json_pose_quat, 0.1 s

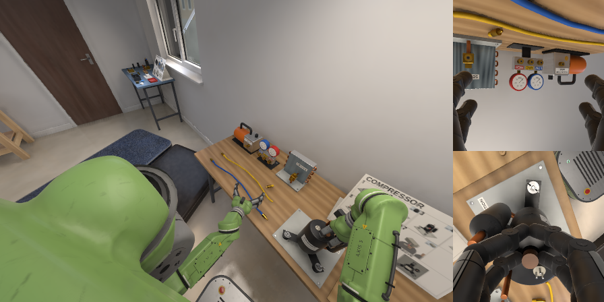R 474 -148 203, 0 0 -100, -78 63 0, 0, tips 18 -5 147, 18 8 147, -18 17 147, -18 -15 147. L 503 215 123, 94 17 -31, -18 98 -1, 126, tips 18 71 147, 18 -71 147, -18 -71 147, -18 71 146. Base. Camera 97 51 824, 57 44 -69, 61 -79 0
{"right": {"position": [0.474, -0.148, 0.203], "rotation": [0.000, -0.431, 0.902, 0.000], "gripper": 0.000, "thumb": [0.018, -0.005, 0.147], "index": [0.018, 0.008, 0.147], "middle": [-0.018, 0.017, 0.147], "ring": [-0.018, -0.015, 0.147]}, "left": {"position": [0.503, 0.215, 0.123], "rotation": [0.585, -0.078, 0.805, 0.049], "gripper": 0.126, "thumb": [0.018, 0.071, 0.147], "index": [0.018, -0.071, 0.147], "middle": [-0.018, -0.071, 0.147], "ring": [-0.018, 0.071, 0.146]}, "base": [0.000, 0.000, 0.000]}

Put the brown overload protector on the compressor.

{"right": {"thumb": [0.018, -0.004, 0.146], "index": [0.018, 0.006, 0.146], "middle": [-0.018, 0.013, 0.146], "ring": [-0.018, -0.012, 0.146]}, "left": {"gripper": 0.125}}
